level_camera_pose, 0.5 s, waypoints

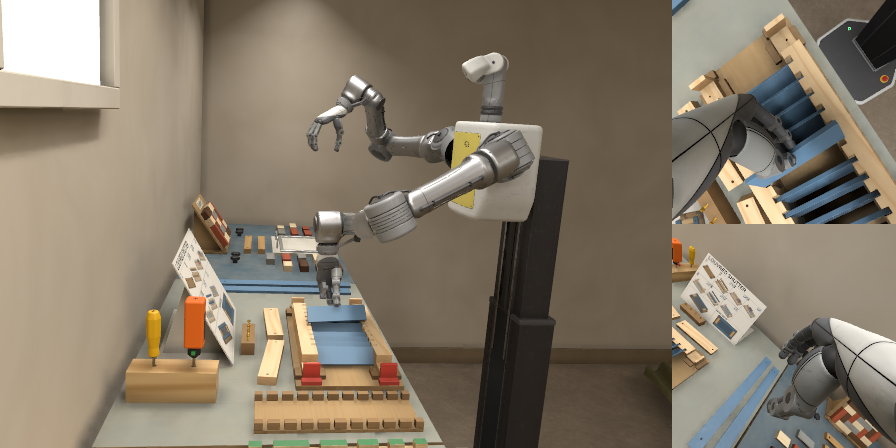R -27 109 2003, 0 100 -1, -94 0 -34, 62, tips 12 12 134, 25 90 136, 6 89 136, -11 90 131. L 33 531 1581, 16 71 -69, 9 -70 -70, 3, tips 17 -40 134, 25 -59 136, 7 -59 135, -12 -47 60. Base. Camera 1475, 1 18 98, 100 -6 0
R493527751500600499406500466062t500500500i500500500m500500500r500500500 L508633645516571431509430430003t500500500i500500500m500500500r500500500 B500500500

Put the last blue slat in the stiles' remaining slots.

R493527751500600500406500466062 L508635644513571431508430429000t499488496i499506498m499506497
